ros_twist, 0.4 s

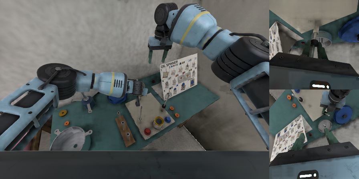R 621 -127 361, 0 0 -100, -12 99 0, 68. L 587 -43 124, 57 -17 -80, 29 96 1, 23. Base. Camera 147 0 633, 67 0 -74, 0 -100 0

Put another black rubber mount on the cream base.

right_twist: {linear: {x: 0.000, y: 0.000, z: 0.000}, angular: {x: 0.00, y: 0.00, z: 0.00}}
right_gripper: {position: 0.068}
left_twist: {linear: {x: 0.001, y: 0.001, z: -0.072}, angular: {x: 0.00, y: 0.00, z: 0.00}}
left_gripper: {position: 0.000}
cmd_vel: {linear: {x: 0.000, y: 0.000}, angular: {z: 0.000}}
